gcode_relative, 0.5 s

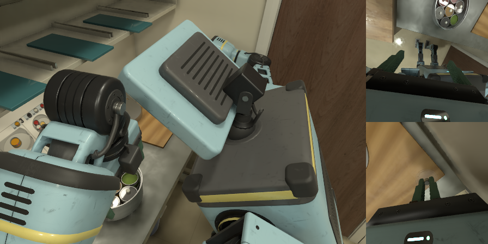R 415 -647 926, 0 0 -100, -56 -83 0, 13. L 308 218 1206, 0 -21 -98, -2 -98 21, 110. Base. Camera 129 464 1582, 22 -75 -63, -95 -31 4

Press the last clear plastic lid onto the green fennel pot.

T1 G91 G1 X-0.2 Y-0.5 Z13.0 A0.0 B0.0 C0.0 S6.6
